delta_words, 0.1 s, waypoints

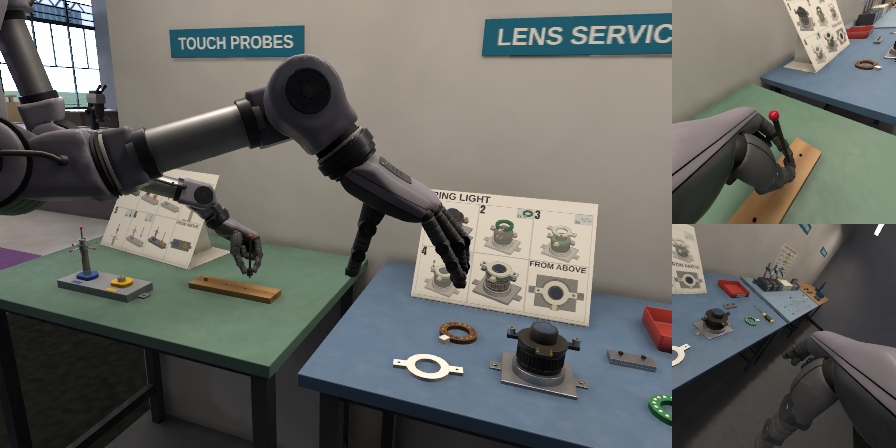R 82 195 498, 6 100 5, 99 -5 -10, 96, tips 15 -12 123, 26 105 124, 5 106 125, -16 106 122, -40 102 103. L -217 442 1102, 17 91 -38, -80 -10 -60, 2, tips 14 -35 124, 22 -60 125, 5 -45 63, -12 -42 56, -28 -40 51. Base. Camera 1399, 1 28 96, 100 -2 0

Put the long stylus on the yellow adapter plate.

R left 1 down 1 tipaway 0t500500500 L left 58 up 14 away 2 tipnear 1 ccw 1 close 1t503487496i499513495m500500500r500501500l500501502 B499500500
